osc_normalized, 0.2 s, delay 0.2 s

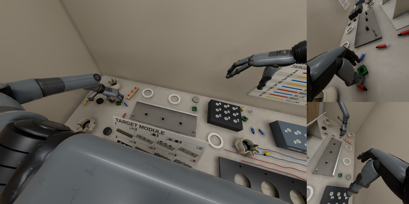R 519 -250 383, 0 0 -100, 34 94 0, 96, tips 17 -13 122, 29 106 123, 6 107 125, -18 107 121. L 441 412 43, 0 0 -100, -46 89 0, 47, tips 17 -15 124, 26 -78 125, 6 -79 125, -13 -40 67. Base. Head 17 57. Camera 117 21 691, 52 16 -84, 29 -96 0

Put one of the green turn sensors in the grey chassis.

[0.000, 0.000, 0.000, 0.000, 0.000, 0.000, -1.00, 0.000, 0.000, 0.000, 0.000, 0.000, 0.000, 0.000, 0.000, 0.000, 0.000, 0.000, 0.000, 0.009, -0.006, -0.029, 0.000, 0.000, 0.000, 0.00, 0.000, 0.000, 0.000, 0.000, 0.000, 0.000, 0.000, 0.000, 0.000, 0.000, 0.000, 0.000, 0.000, 0.000, 0.000, 0.000, 0.000]
